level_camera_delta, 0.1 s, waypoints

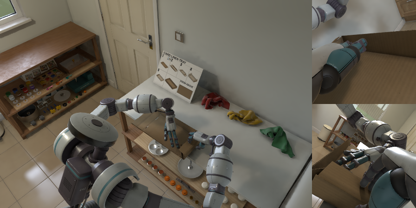R 174 1422 1027, -27 93 26, -69 -38 62, 42, tips 21 28 153, 29 88 155, 6 91 155. L 21 1500 1155, 3 99 -14, -22 14 97, 35, tips 73 -128 92, 38 -178 119, 4 -189 126. Base. Camera 2293, -4 71 71, 100 6 0

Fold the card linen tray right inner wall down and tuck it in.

R500501500498500500501t500501500i501500499m500499500 L467471500500487501499t500499500i500501501m502500500 B500500500
